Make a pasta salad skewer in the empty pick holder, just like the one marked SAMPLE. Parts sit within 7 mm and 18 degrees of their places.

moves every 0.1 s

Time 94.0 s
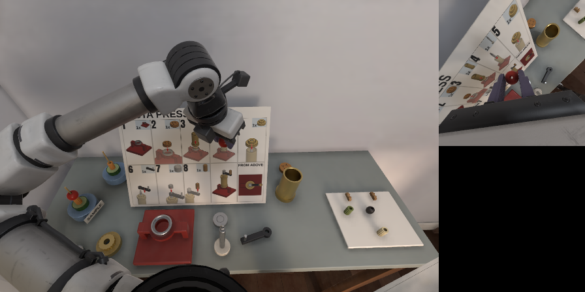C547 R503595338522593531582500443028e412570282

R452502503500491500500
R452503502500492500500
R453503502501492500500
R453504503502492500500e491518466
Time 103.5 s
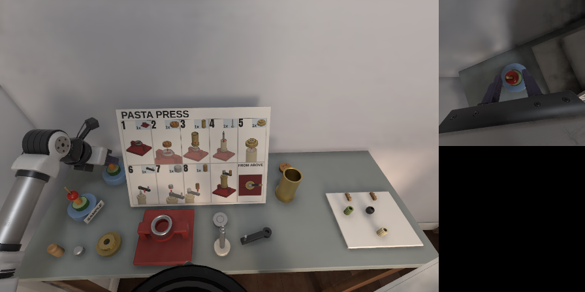C547 R411637358507586551599501486044e409611241

R500486495
R499480493500500500506
R498475491
R499472489500500500510
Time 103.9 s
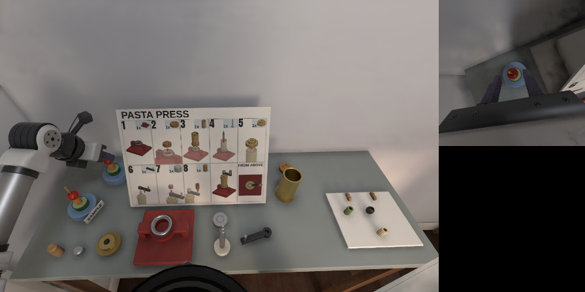C547 R410629355507586551599501486050e408607240

R499471488
R499472487499500499504
R499472486
R500472485500500500504e498489493
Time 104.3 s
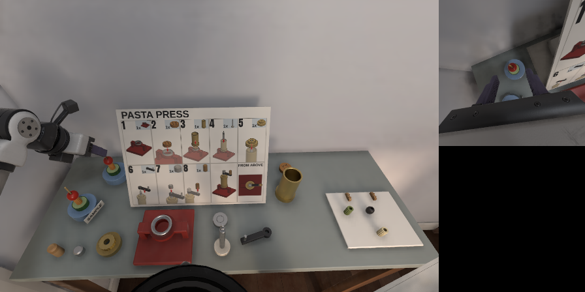C547 R410616350507586550599500486058e406601237

R499472484e499491492
R498472483500500500504
R498473483
R499475484500500500503
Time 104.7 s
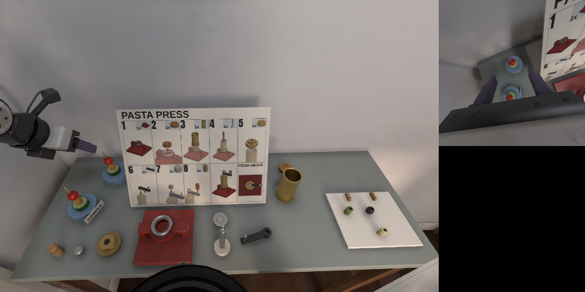C547 R409606343507586550599500486066e406596233

R499477485
R499480487
R499486491
R500492494
